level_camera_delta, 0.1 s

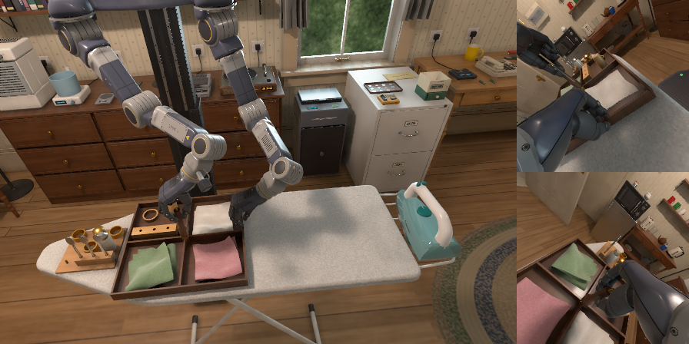R -258 646 596, -3 100 -2, -97 -3 -25, 8, tips 14 34 124, 23 56 124, 6 59 124, -11 43 55, -22 42 51. L -87 743 673, -14 99 -1, 99 14 8, 1, tips 15 -40 124, 22 -55 126, 4 -56 126, -13 -56 121, -27 -50 109. Base. Camera 1649, -3 64 77, 100 5 0

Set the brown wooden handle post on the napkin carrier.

R499503500500500500492t502513496i500495498m500492496r500500500l501500501 L500500500500500500499t502478491i499513495m500505498r501502499l500501500 B500500500
